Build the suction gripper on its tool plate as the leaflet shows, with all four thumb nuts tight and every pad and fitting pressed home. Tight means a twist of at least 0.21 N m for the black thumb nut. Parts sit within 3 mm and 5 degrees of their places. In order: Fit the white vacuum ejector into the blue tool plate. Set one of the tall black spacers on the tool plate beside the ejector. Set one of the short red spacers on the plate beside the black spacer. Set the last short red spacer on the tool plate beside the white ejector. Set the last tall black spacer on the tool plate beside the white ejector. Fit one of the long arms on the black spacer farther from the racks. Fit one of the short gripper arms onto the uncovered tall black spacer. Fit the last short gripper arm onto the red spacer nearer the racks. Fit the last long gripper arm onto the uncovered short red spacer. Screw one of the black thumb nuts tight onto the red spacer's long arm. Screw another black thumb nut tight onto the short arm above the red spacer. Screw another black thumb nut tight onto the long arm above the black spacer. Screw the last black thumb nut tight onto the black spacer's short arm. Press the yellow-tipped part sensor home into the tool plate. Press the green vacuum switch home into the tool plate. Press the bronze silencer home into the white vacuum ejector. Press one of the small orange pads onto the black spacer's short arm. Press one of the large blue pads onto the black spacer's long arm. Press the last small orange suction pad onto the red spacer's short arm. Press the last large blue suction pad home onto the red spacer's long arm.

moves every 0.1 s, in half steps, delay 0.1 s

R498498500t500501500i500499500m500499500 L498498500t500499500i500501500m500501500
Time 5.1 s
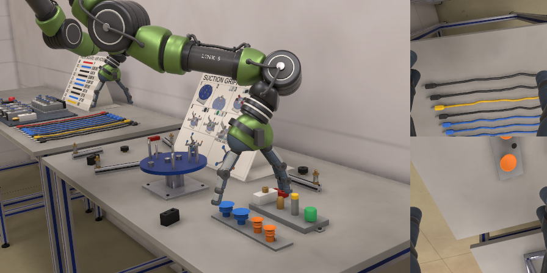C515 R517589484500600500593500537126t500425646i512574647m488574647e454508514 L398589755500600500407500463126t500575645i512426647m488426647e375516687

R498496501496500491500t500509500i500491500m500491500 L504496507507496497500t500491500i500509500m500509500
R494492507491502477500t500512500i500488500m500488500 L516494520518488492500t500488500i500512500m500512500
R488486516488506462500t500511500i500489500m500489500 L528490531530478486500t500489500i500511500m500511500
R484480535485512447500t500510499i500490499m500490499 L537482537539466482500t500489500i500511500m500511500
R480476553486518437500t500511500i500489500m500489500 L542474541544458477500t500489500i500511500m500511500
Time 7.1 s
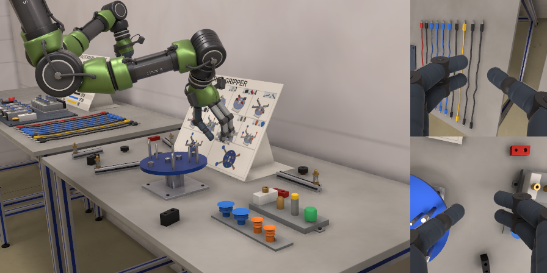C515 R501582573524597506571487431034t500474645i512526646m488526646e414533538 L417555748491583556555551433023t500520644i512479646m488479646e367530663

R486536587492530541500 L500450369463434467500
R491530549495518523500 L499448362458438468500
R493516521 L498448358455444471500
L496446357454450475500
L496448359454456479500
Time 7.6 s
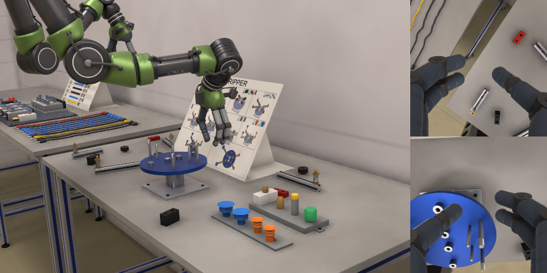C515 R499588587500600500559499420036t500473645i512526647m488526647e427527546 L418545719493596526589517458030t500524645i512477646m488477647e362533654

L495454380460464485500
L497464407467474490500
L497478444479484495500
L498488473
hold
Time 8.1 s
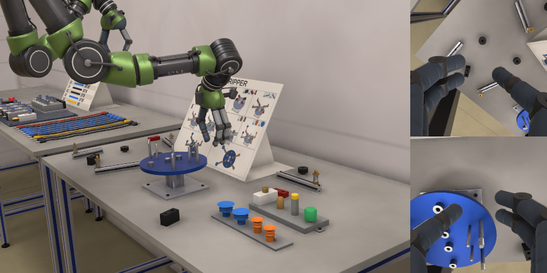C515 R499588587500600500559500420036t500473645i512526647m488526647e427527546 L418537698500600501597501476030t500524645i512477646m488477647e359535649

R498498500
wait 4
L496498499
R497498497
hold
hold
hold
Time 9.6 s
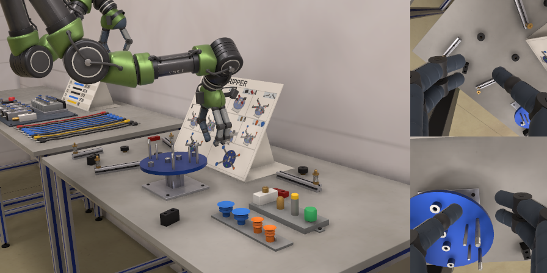C515 R499588586501600500559499420036t500473645i512526647m488526647e428527544 L418537697500600500597500477030t500524645i512477646m488477647e360535647

B513452495
B515445494
R501500494 B515442493
B515443494
B514448495
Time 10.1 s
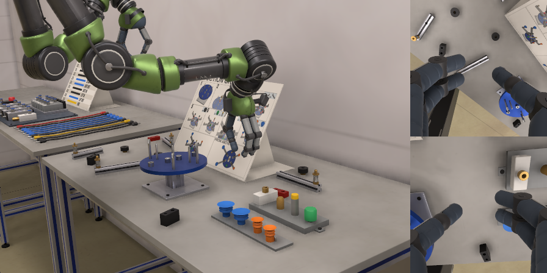C515 R518589557500600500557500418036t500473645i512526647m488526647e443527520 L440536669499600500597501474030t500524645i512477646m488477647e377535625

B512457495
B508468496
B505480498
hold
hold
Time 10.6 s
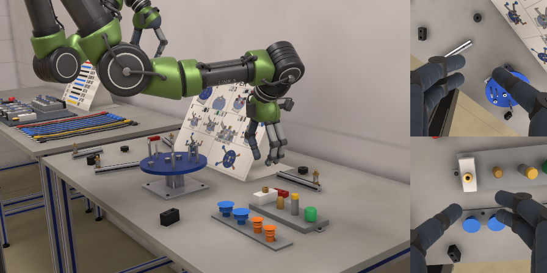C515 R529588539500600500556500417036t500473645i512526647m488526647e455527501 L452536652499600501596501473030t500524645i512477646m488477647e391535607

hold
hold
hold
hold
hold
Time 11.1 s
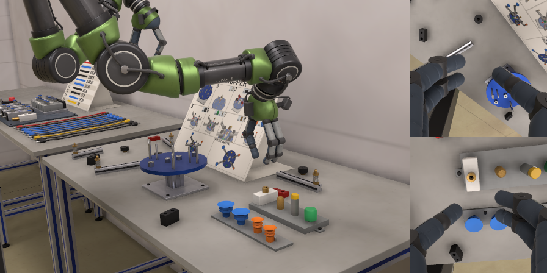C515 R528588541500600500556500417036t500473645i512526647m488526647e455527502 L451536654500600500596500473030t500524645i512477646m488477647e391535607

hold
hold
hold
R493518503
R491536502500502500500
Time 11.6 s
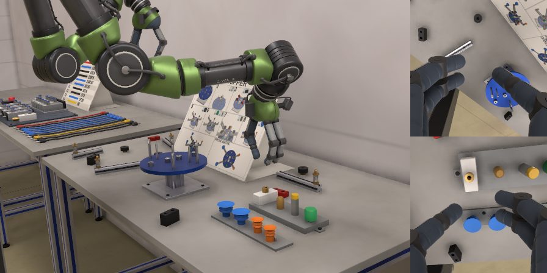C515 R528588540500600500556500417036t500473645i512526647m488526647e455527501 L451536653500600500596500473030t500524645i512477646m488477647e391535607

R491534502
hold
R498504500500500500500
hold
hold
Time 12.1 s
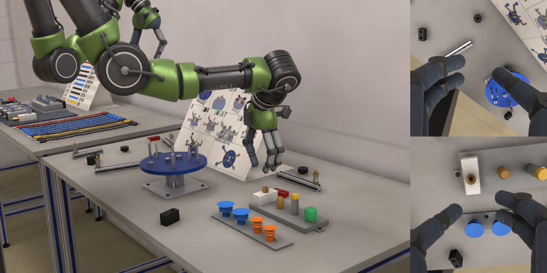C515 R527593541500600500556500417036t500473645i512526647m488526647e455528502 L451536653500600500596500473030t500524645i512477646m488477647e391535607

hold
R500510502
R503520507
R504530509
R504534511500498500500
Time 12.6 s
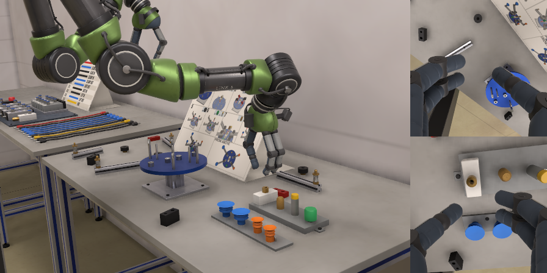C515 R528595542500600500556500417036t500473645i512526647m488526647e455527502 L451536653500600500596500473030t500524645i512477646m488477647e391535607

R503538513
R505538513
R505538513
R504538511
R503542507
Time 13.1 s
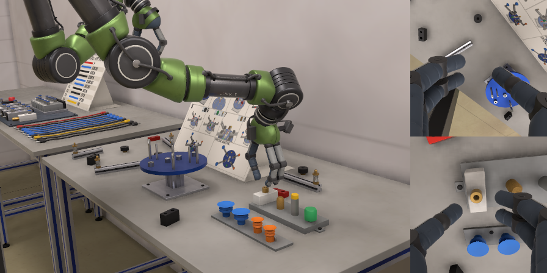C515 R529604545500600500557500418036t500473645i512526647m488526647e460525504 L451536653500600500596500473030t500524645i512477646m488477647e391535607

R500548502
R498546500
R498536500t500504500i500496500m500496500
R498522500i500495500m500495500
R498510500t500505500i500495500m500495500
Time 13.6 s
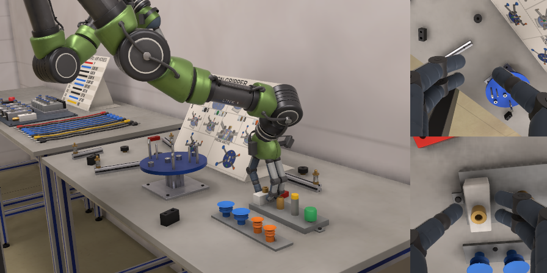C515 R530613546500600500557500418033t500475645i512525647m488525647e465522506 L451536653500600500596500473030t500524645i512477646m488477647e391535607

Rt500504500i500495500m500495500
Rt500504500i500495500m500495500
Rt500504500i500495500m500495500
R499500498t500501500i500499500m500499500
Rt500504498i500496498m500496498
Rt500508496i500493497m500493497
Rt500511496i500492497m500492497
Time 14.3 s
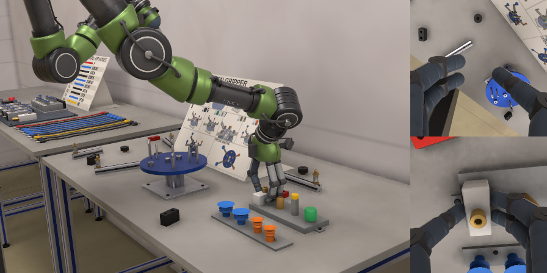C515 R530614546500600500557500418023t500479645i512519647m488519647e465521506 L451536653500600500596500473030t500524645i512477646m488477647e391535607

R498492500
R498484500
R496470499t500509497
R496456499
R486434509
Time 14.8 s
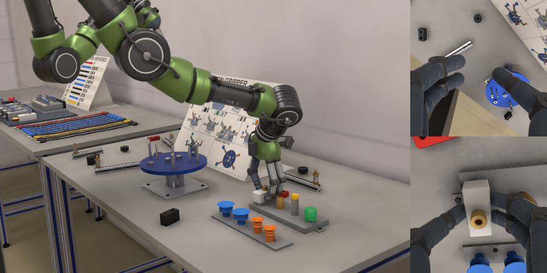C515 R530612546500600500557500418022t500480644i512519646m488519646e464522506 L451536653500600500596500473030t500524645i512477646m488477647e391535607

R464410522
R442396540
R422396554
R410404561
R402412568
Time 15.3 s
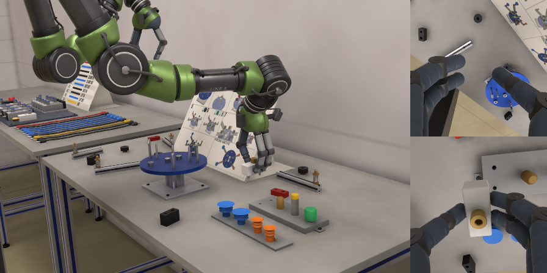C515 R522594551500600500557500417022t500480644i512519646m488519646e452528504 L451536653500600500596500473030t500524645i512477646m488477647e391535607

R397420571500500500500
R393430574
R390440575
R387450579498502501500
R383464580
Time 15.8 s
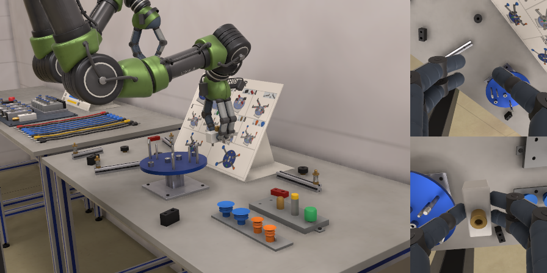C515 R502579565501600499556499417022t500480644i512519646m488519646e438533505 L451536653500600500596500473030t500524645i512477646m488477647e391535607

R383484582
R390516575
R405554566
R428580547
R455584526
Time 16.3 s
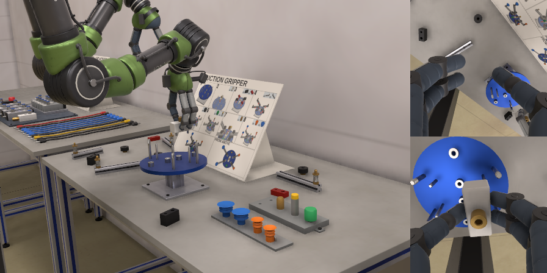C515 R476577584501600497556498417022t500480644i512519646m488519646e430534506 L451536654500600500596500473030t500524645i512477646m488477647e391535607

R479566512502500499500
R493538503
hold
hold
hold
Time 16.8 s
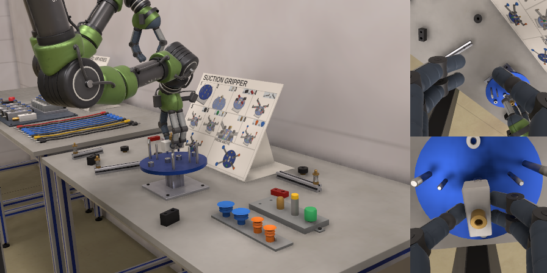C515 R471589588501600498556498417022t500480644i512519646m488519646e428534505 L451536654500600500596500473030t500524645i512477646m488477647e391535607

hold
hold
hold
R499498496
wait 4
R499504496
R499508496
R499512494500498502500
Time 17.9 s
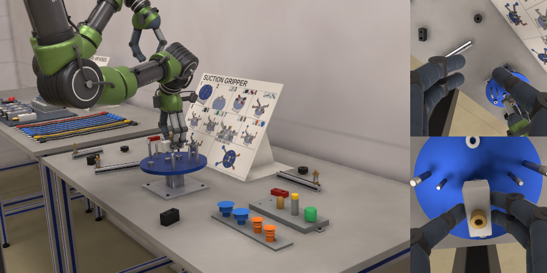C515 R471589588501600498556498417022t500480644i512519646m488519646e428534505 L451536654500600500596500473030t500524645i512477646m488477647e391535607

R499512496
R499512496
R499512498
R499512498
R499510498
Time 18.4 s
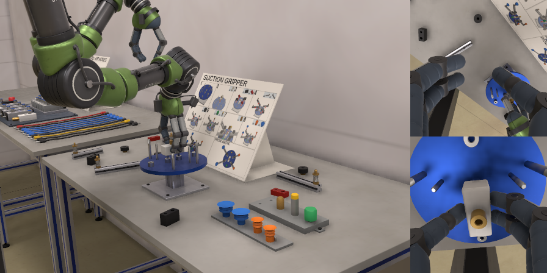C515 R471593587500600498557498418022t500480644i512519646m488519646e428534505 L451536654500600500596500473030t500524645i512477646m488477647e391535607

hold
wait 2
Rt500510497i500491497m500491497
R499502498t500519492i500484494m500484494
R499506498t500528486i500477490m500477490
R499510498
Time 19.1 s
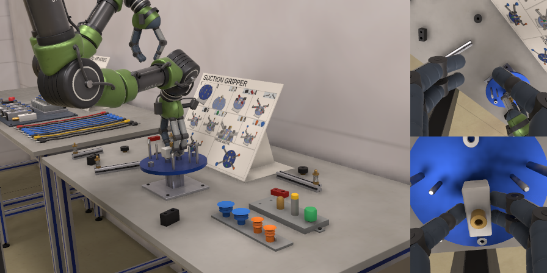C515 R471594587500600498557498418021t500480644i512518646m488518646e428534505 L451536654500600500596500473030t500524645i512477646m488477647e391535607

R499512498i500477490m500477490
R499514498
R499518496
R499524496
R499526496
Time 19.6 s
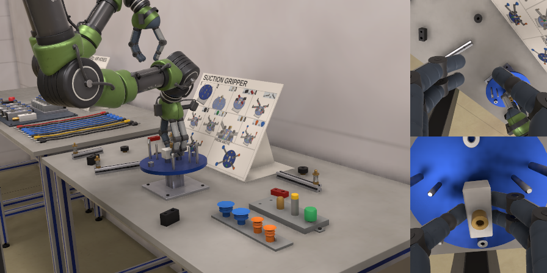C515 R471595587501600498556498418019t500482643i512518646m488518646e428534505 L451536653500600500596500473030t500524645i512477646m488477647e391535607

R499522496
R499514496
R499510496
R499506496
R499500496
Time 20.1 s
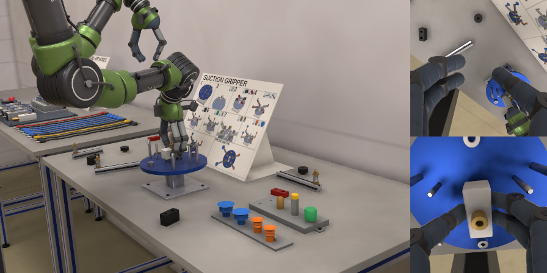C515 R471595588501600498556498418019t500482643i512518645m488518645e429534505 L451536653500600500596500473030t500524645i512477646m488477647e391535607

R499496496
R499494496
hold
hold
hold
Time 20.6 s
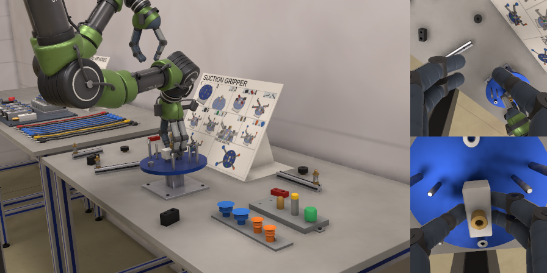C515 R471595587500600498557498418020t500481644i512518646m488518646e428534505 L451536654500600500596500473030t500524645i512477646m488477647e391535607

Rt500516494i500487496m500487496
Rt500502500i500499500m500499500
Rt500499500i500501500m500501500
R500494498t500498500i500502500m500502500
R499480498t500498499i500503499m500503499
R499462496
R499438477500498500500t500499499i500502500m500502500
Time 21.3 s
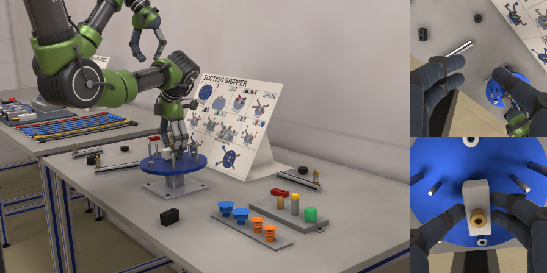C515 R471595587500600498557498418025t500478644i512520646m488520646e428534505 L451536654500600500596500473030t500524645i512477646m488477647e391535607

R501426453500494500500t500497501i500502501m500502501
R500446412502488500500t500502500i500498500m500498500
R500480375502484500500t500499502i500501501m500501501
R499516352500482500500t500504499i500496499m500496499
R499538346500480500500t500499501i500501500m500501500
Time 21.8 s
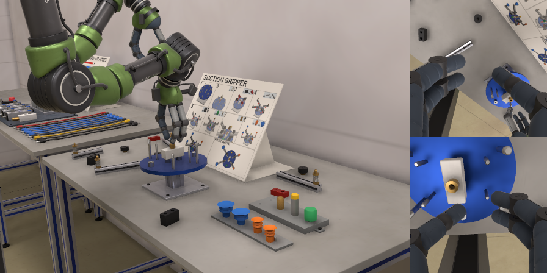C515 R471583575500600499561499421027t500477644i512522646m488522646e424536498 L451536654500600500596500473030t500524645i512477646m488477647e391535607

R498554348500480502500
R499564352500480502500i500502501m500502501
R500574358500482500500
R500582369498482500500
R498582395498486500500
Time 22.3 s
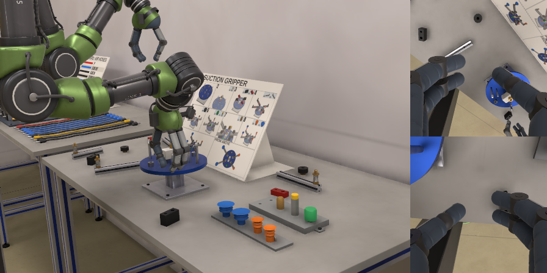C515 R472594543500600500572500430029t500477645i512523646m488523647e410536486 L451536653500600500596500473030t500524645i512477646m488477647e391535607

R496572427498490500500
R497548460
R498524481
hold
hold
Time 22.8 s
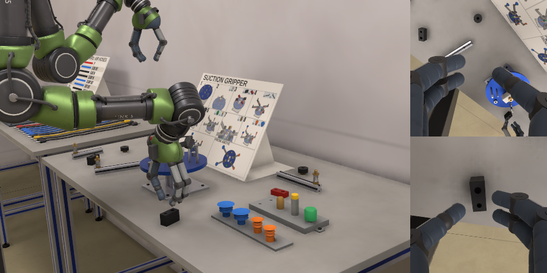C515 R471607528500600500576500435029t500477645i512523647m488523647e406535486 L451536653500600500596500473030t500524645i512477646m488477647e391535607

hold
R496514499
R496528501
R496540501
R498540500
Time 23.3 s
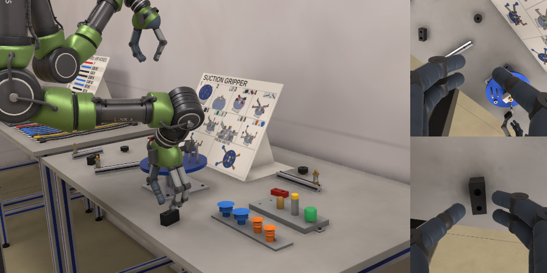C515 R471610528500600500576500435029t500477645i512523647m488523647e406535486 L451536653500600500596500473030t500524645i512477646m488477647e391535607

R499536498
R499528498t500503500i500496500m500495500
R498518500t500504500i500495500
R498510500t500504500i500495500m500495500
Rt500504500i500495500m500495500
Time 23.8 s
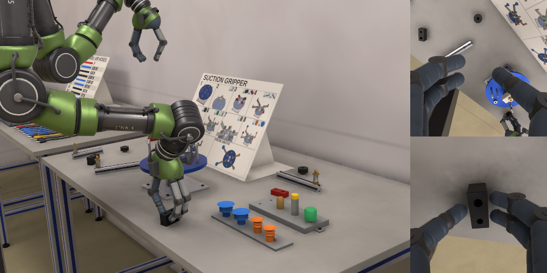C515 R471617528500600499576500435023t500479645i512520647m488519647e408536486 L451536653500600500596500473030t500524645i512477646m488477647e391535607

Rt500504500i500495500m500495500
Rt500504500i500495500m500495500
Rt500501500i500499500m500499500
Rt500504498i500496498m500496498
Rt500509496i500493497m500493497
Rt500511496i500492497m500491497
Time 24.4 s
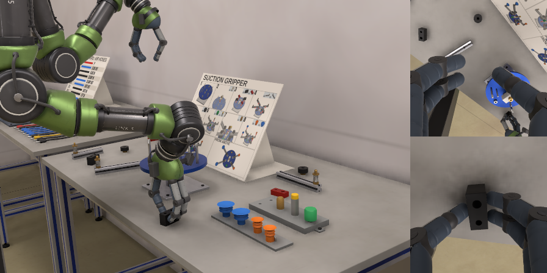C515 R471617528500600500576500435017t500482645i512516647m488515647e408536487 L451536653500600500596500473030t500524645i512477646m488477647e391535607

Rm500492497
R498500500i500492497
hold
hold
R500478502502502500500
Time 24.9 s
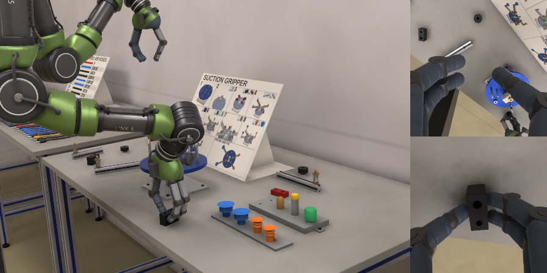C515 R471617528500600500576500435015t500483645i512515646m488515647e408536487 L451536653500600500596500473030t500524645i512477646m488477647e391535607

R502454511502506500500
R509420533500524500500
R513400558498542500500
R520394583498560501500
R524402600498572501500
